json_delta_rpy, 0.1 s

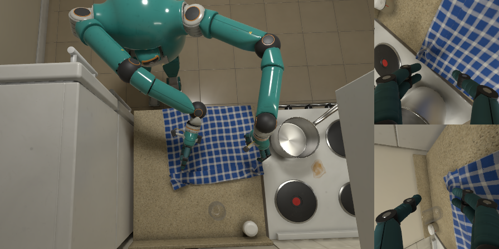R 645 162 121, 83 -27 -48, -48 7 -87, 60, tips 0 -39 146, 12 38 147, -12 38 147. L 608 469 121, 33 7 -94, -78 -54 -31, 60, tips 0 39 145, 12 -38 147, -12 -38 147. Camera 684 184 1152, -19 0 -98, 4 100 -1

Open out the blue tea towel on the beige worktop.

{"right": {"grip": 0.48}, "left": {"position": {"x": -13.1, "y": -0.6, "z": -0.5}, "rotation": {"roll": 0.1, "pitch": 2.2, "yaw": -2.9}}}
